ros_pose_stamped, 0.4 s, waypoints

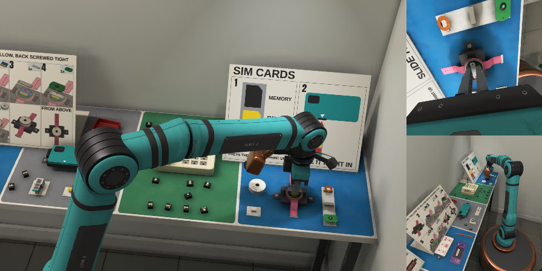R 653 -419 46, 0 0 -100, -91 -41 0, 10. Camera -457 -722 1312, 63 35 -69, 50 -87 2
pose: {position: {x: 0.6535, y: -0.4188, z: 0.0462}, orientation: {x: -0.840, y: 0.543, z: 0.001, w: 0.000}}
gripper: {position: 0.0104}

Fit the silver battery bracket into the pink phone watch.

pose: {position: {x: 0.6534, y: -0.4186, z: 0.0428}, orientation: {x: -0.839, y: 0.544, z: 0.000, w: -0.001}}
gripper: {position: 0.0092}
